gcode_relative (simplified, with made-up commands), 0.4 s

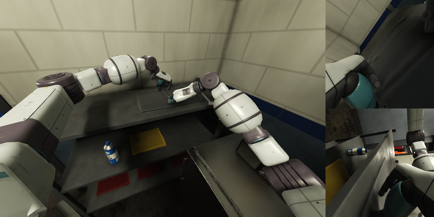R 702 229 1224, 51 54 -67, -70 71 4, 23, tips 21 27 153, 22 89 155, 8 54 92. L 854 369 1222, 27 20 -94, -67 74 -3, 23, tips 21 -28 153, 22 -88 155, 9 -55 93. Head 25 33. Camera 116 38 1563, 76 35 -54, 42 -91 0

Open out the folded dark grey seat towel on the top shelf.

T1 G91 G1 X1.4 Y1.8 Z-4.3 A0.0 B0.0 C0.0 S23.2
T2 G91 G1 X-0.2 Y-0.3 Z-1.0 A0.0 B0.0 C0.0 S23.5
T2 M100 (thumb) 1.0 -0.2 0.8
